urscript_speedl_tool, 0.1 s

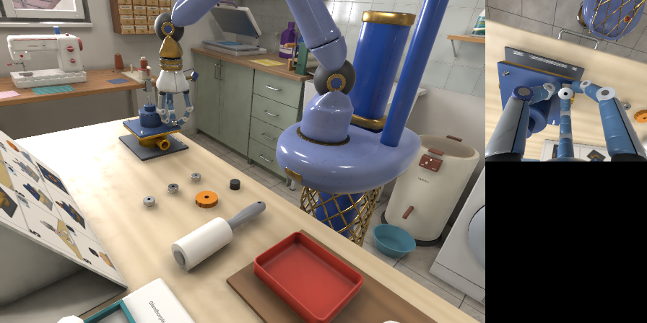R -184 322 825, 0 100 0, 43 0 -90, 20, tips 0 -18 146, 15 9 146, -16 8 147. Base. Camera 410, 3 48 88, 100 -6 0

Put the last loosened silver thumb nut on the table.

speedl(in_tool([0.004, 0.001, -0.005, -0.01, 0.00, -1.06]), a=5)
rq_move(247)
set_thumb([0.000, 0.015, -0.010])
set_index([-0.019, -0.012, -0.014])
set_middle([0.017, -0.009, -0.011])
set_base([0.000, 0.000, 0.00])
